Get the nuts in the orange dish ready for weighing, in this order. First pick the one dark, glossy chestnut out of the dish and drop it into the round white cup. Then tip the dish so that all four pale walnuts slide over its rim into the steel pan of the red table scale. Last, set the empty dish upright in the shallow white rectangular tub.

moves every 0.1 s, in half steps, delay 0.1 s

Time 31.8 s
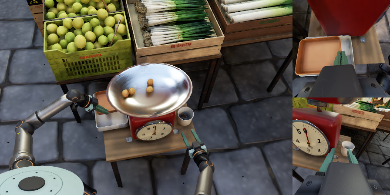C557 R550816407477534591596492527042e538763294 L445831444558581510518498402003e349802405

L502506500
L500500500502500500500
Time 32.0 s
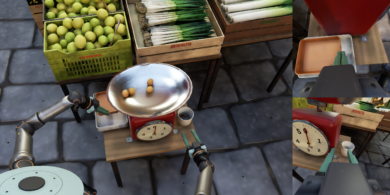C557 R550816407477534591596492527042e538763294 L445832444558581510518499402003e349803405

hold
hold
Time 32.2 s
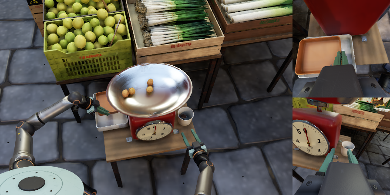C557 R550816407477534591596492527042e538763294 L445832444558581510518500402003e349803405

L500514500
L500536500502500500500
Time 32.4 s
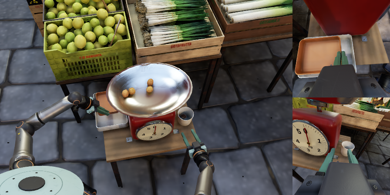C557 R550816407477534591596492527042e538763294 L445833444558581511518500402003e349803405

L502556500
L502568500502498500500
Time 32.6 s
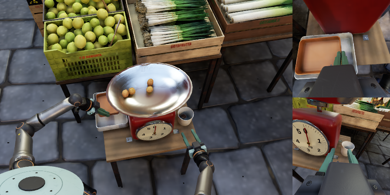C557 R550816407477534591596492527042e538763294 L445839444558581511518500402003e349805403

L502564500
L502550500
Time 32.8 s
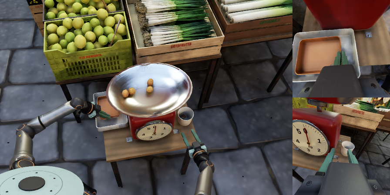C557 R550816407477534591596492527042e538763294 L445847444558581511519500402003e349808402

L500534500
L500520500500500502514
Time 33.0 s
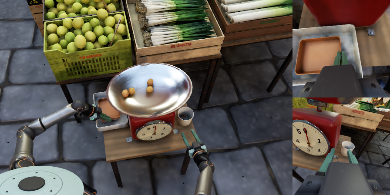C557 R550816407477534591596492527042e538763294 L446851444558581511519500402003e349809401

L500508500500500502513
hold
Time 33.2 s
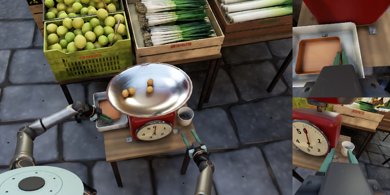C557 R550816407477534591596492527042e538763294 L446852444557581511519501402014e349810401

hold
hold
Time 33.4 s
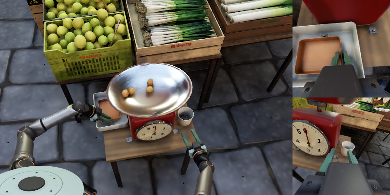C557 R550816407477534591596492527042e538763294 L446852444557581512519501402016e349810401

hold
L496484499
L491466497500500500506
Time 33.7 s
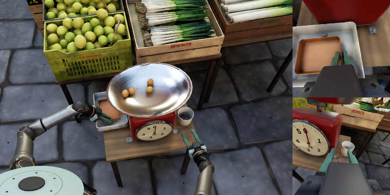C557 R550816407477534591596492527042e538763294 L445851444557581511519501402016e349809401

L488450498
L483442497500500500510
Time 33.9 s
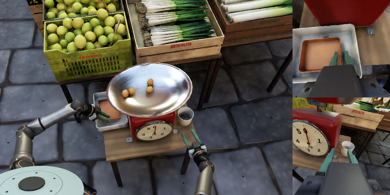C557 R550816407477534591596492527042e538763294 L444846444557581512519501402022e347807402

L477436495
L475434494500500500511
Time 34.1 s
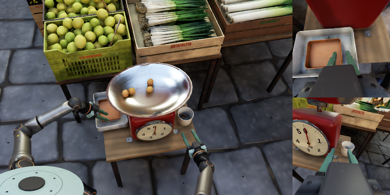C557 R550816407477534591596492527042e538763294 L441839443557581512519501402031e345804402

L475436494
L477448493500502500505e476470502
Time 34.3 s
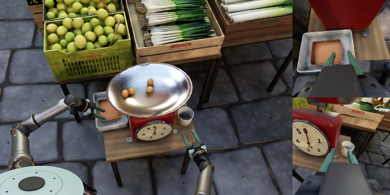C557 R550816407477534591596492527042e538763294 L438832442557581512519501402041e343801403

L481462497
L487474496498500500500
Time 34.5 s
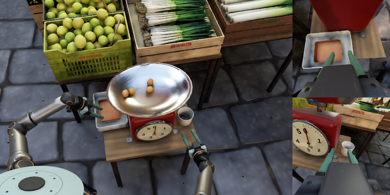C557 R550816407477534591596492527042e538763294 L436827442557581512519502402045e340798403

L494488499
hold
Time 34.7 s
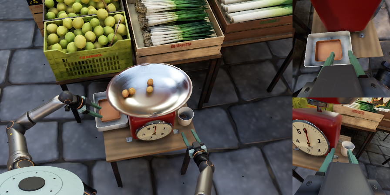C557 R550816407477534591596492527042e538763294 L435825442557581512519501402045e340798403

L500500500
hold
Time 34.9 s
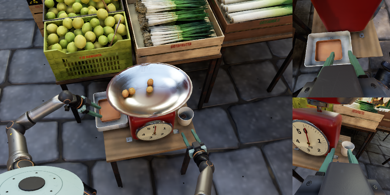C557 R550816407477534591596492527042e538763294 L435825442557581512519501402045e340798403

hold
hold
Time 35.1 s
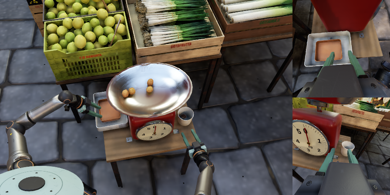C557 R550816407477534591596492527042e538763294 L435825442557581512519501402045e340798403

hold
hold
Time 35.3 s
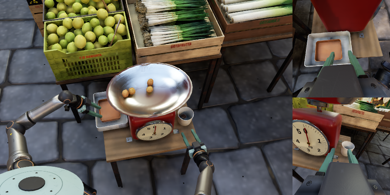C557 R550816407477534591596492527042e538763294 L435825442557581512519501402045e340798403

hold
hold
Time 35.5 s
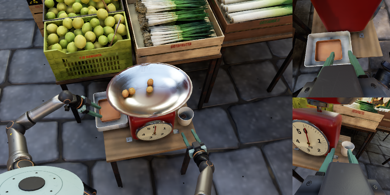C557 R550816407477534591596492527042e538763294 L435825442557581512519501402045e340798403

done
